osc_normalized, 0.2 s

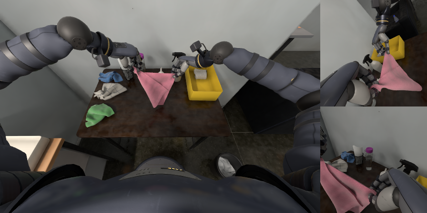R 546 -71 928, -16 50 -85, 95 31 1, 0, tips 16 43 122, 22 58 125, 4 55 124, -12 53 122, -28 54 110. L 510 110 993, 18 -9 -98, -55 82 -18, 0, tips 14 -42 122, 22 -57 125, 4 -56 124, -13 -52 122, -28 -54 109. Base. Head 0 57. Camera 120 0 1300, 54 0 -84, 0 -100 0

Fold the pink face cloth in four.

[-0.055, -0.051, 0.033, -0.123, -0.054, -0.018, 1.00, 0.000, 0.000, 0.000, 0.000, 0.000, 0.000, 0.000, 0.000, 0.000, 0.000, 0.000, 0.000, 0.000, 0.000, 0.000, -0.025, -0.006, -0.046, -0.009, 0.037, 0.205, 1.00, 0.000, 0.000, 0.000, 0.000, 0.000, 0.000, 0.000, 0.000, 0.000, 0.000, 0.000, 0.000, 0.000, 0.000, 0.000, 0.000, 0.000, 0.000, 0.000, 0.000]
